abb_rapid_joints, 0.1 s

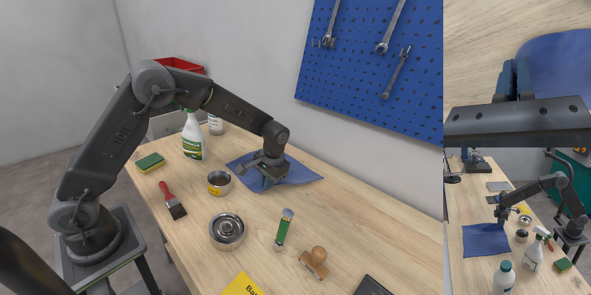R joints 13 36 88 0 56 -10, 468 -158 55, 0 0 -100, 5 100 0, 6. Camera 74 -430 505, 51 65 -56, 79 -61 0
MoveAbsJ [13.0,35.9,87.9,0.1,56.1,-10.5], vmax, fine, tool0;
g_MoveTo 5.8;

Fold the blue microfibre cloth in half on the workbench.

MoveAbsJ [9.1,32.0,88.9,0.2,59.1,-6.6], vmax, fine, tool0;
g_MoveTo 4.9;
